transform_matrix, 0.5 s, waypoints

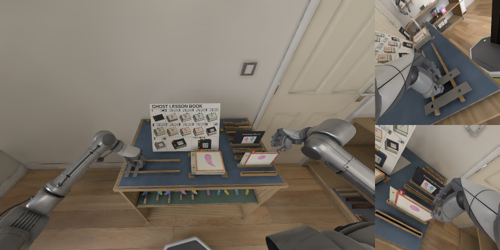R 424 -527 977, 0 0 -100, 98 -18 0, 18, tips 16 33 134, 25 68 135, 6 68 135, -12 69 131. L 566 182 824, 0 0 -100, 19 98 0, 17, tips 16 -35 134, 25 -69 135, 7 -68 135, -11 -44 66. Base. Head -12 41. Camera 136 -19 1465, 73 -15 -66, -20 -98 0
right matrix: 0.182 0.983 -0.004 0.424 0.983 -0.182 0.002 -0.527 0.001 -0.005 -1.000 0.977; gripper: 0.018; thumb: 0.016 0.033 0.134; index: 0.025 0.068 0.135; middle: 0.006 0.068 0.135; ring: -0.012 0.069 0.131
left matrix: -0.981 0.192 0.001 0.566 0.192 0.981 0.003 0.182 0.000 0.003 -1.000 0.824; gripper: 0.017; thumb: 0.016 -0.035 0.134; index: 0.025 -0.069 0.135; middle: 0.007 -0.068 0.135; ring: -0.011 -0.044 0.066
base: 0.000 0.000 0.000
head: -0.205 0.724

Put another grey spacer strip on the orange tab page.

right thumb: 0.016 0.034 0.134; index: 0.024 0.067 0.135; middle: 0.006 0.068 0.136
left matrix: -0.982 0.188 0.006 0.565 0.188 0.982 0.003 0.174 -0.005 0.004 -1.000 0.854; gripper: 0.002; thumb: 0.016 -0.042 0.132; index: 0.025 -0.065 0.134; middle: 0.007 -0.065 0.133; ring: -0.011 -0.045 0.062
